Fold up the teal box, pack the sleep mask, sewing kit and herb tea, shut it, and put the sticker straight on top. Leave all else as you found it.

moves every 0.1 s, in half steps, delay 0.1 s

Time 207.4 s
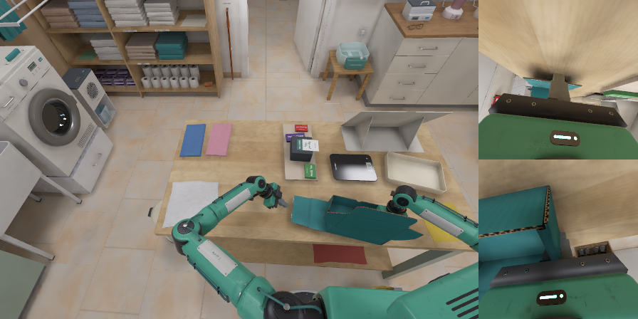C554 R648774345486594471597507476009e722722296 L545773377566573484525500597000e448707321

hold
hold
hold
L514500495
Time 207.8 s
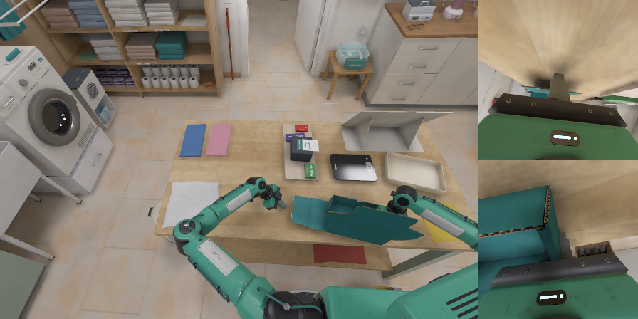C554 R648774345485594471597508475009e722722296 L545774377565574484524500597000e448707321

L527502493e515500516
L534500490498500499500
L532498494498500496500
R500502497498500499500 L527498493
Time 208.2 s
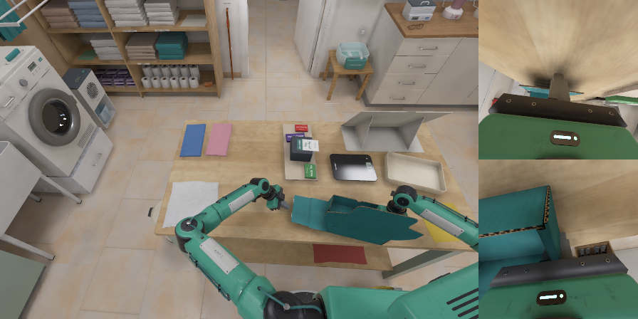C554 R648774345485594471597508475009e722721296 L551774376566574483525500597000e450708323

R500502497496500495500 L522498494499500494500
R500502497495500494500 L515494493
R500502497495500494500 L509492494499500494500
R500502497496500495500 L507492498
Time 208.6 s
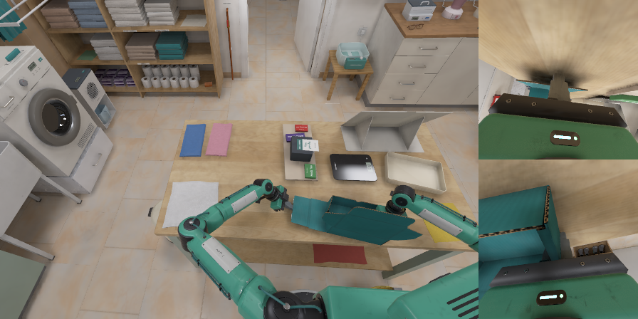C554 R648774345489595470597504475009e721721298 L554774375568571483525500597000e451709324

R497502498496500495514 L504494498
R498502496495500496504 L504482498499500494500
R500502497 L508468496497500488500
L511462495496500485500
